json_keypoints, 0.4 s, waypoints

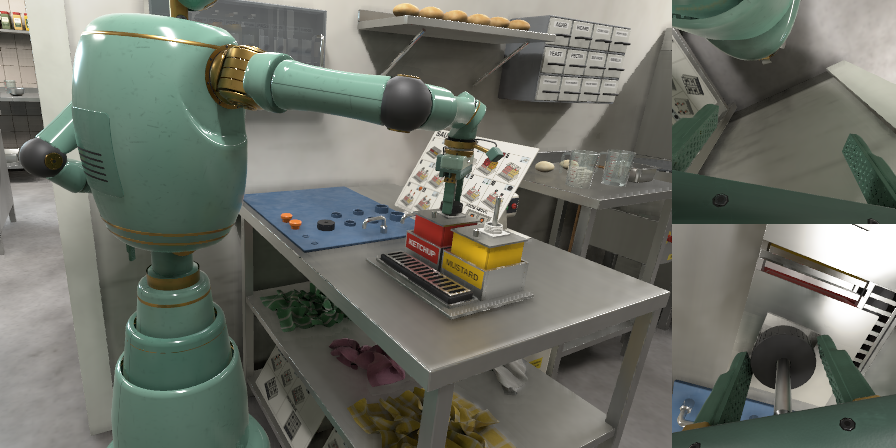R 425 -513 993, 0 1 -100, -98 -22 0, 58. L 70 263 711, 1 2 -100, -53 85 1, 110. Base. Camera -521 -974 1271, 72 62 -32, 66 -75 5
{"right": {"points": [424.9, -513.5, 1112.6, 462.9, -504.4, 992.7, 386.9, -521.3, 992.6]}, "left": {"points": [68.8, 260.6, 830.7, 35.7, 317.8, 711.3, 104.2, 207.3, 710.1]}, "base": [0.0, 0.0, 0.000]}

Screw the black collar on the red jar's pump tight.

{"right": {"points": [424.8, -512.5, 1112.6, 442.3, -477.4, 992.7, 407.0, -546.8, 992.5]}, "left": {"points": [68.8, 260.4, 830.7, 35.8, 317.6, 711.3, 104.2, 207.1, 710.1]}, "base": [0.2, -0.2, 0.001]}
